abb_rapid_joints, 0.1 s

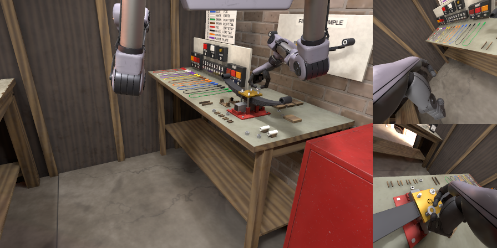R joints 11 17 91 46 -80 -52, 493 -292 993, -2 0 -100, 60 80 -1, 7, tips 15 30 109, 22 60 110, 5 45 63, -12 43 56, -28 40 51. L joints 1 10 129 8 -92 6, 441 299 1143, 0 0 -100, -100 1 0, 38, tips 15 -10 115, 24 -82 117, 5 -43 74, -11 -40 66, -27 -38 59. Torso joints 758. Base. Camera -686 176 1353, 91 -8 -41, -9 -100 -1
T_ROB_R: MoveAbsJ [10.7,16.9,91.4,46.1,-80.0,-51.8], vmax, fine, tool0;
T_ROB_R: g_MoveTo 7.3;
T_ROB_R: Set_thumb [15.2,29.8,108.8];
T_ROB_R: Set_index [22.0,59.6,109.7];
T_ROB_R: Set_middle [5.0,44.6,63.0];
T_ROB_R: Set_ring [-11.8,42.9,55.9];
T_ROB_R: Set_little [-27.7,40.2,51.0];
T_ROB_L: MoveAbsJ [0.8,10.0,129.2,8.2,-92.5,6.0], vmax, fine, tool0;
T_ROB_L: g_MoveTo 37.9;
T_ROB_L: Set_thumb [15.5,-10.0,114.9];
T_ROB_L: Set_index [24.0,-82.4,116.7];
T_ROB_L: Set_middle [5.0,-43.3,73.9];
T_ROB_L: Set_ring [-11.3,-40.1,65.9];
T_ROB_L: Set_little [-27.1,-37.9,59.0];
Set_torso [757.7];
Set_base [0.0,0.0,0.0];

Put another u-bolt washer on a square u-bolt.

T_ROB_R: MoveAbsJ [11.3,16.6,89.6,45.9,-79.9,-52.4], vmax, fine, tool0;
T_ROB_R: g_MoveTo 0.0;
T_ROB_R: Set_thumb [16.2,34.9,107.0];
T_ROB_R: Set_index [22.0,54.8,107.4];
T_ROB_R: Set_middle [5.0,44.6,62.9];
T_ROB_R: Set_ring [-11.6,42.6,55.2];
T_ROB_R: Set_little [-27.5,40.3,50.9];
T_ROB_L: g_MoveTo 37.6;
T_ROB_L: Set_thumb [15.5,-9.9,114.9];
T_ROB_L: Set_index [23.7,-82.4,116.7];
T_ROB_L: Set_middle [5.0,-43.1,74.0];
T_ROB_L: Set_ring [-11.4,-40.0,65.9];
T_ROB_L: Set_little [-27.4,-37.8,58.8];
